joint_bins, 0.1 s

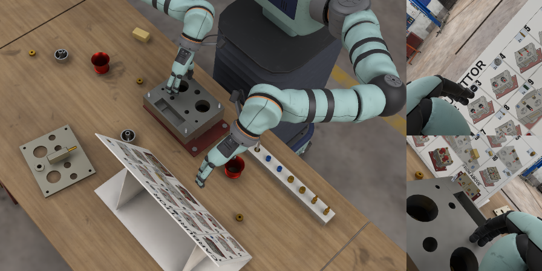R joints 74 39 -68 125 73 -110 122, 430 -7 912, 1 7 -100, 98 20 2, 58, tips 13 4 105, 17 72 105, 3 77 105. L joints 96 76 -70 88 105 -79 57, 616 306 1091, 0 -1 -100, -100 4 0, 81, tips 13 10 103, 18 -89 104, 3 -90 105. Torso joints 221. Base. Camera 1048 630 2143, -38 -33 -86, -73 68 6

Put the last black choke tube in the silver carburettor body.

128 128 128 128 128 128 128 184 128 128 128 128 128 128 128 128 128 128 128 128 128 128 128 128 255 128 128 128 128 128 128 128 128 128 128 128 128 128
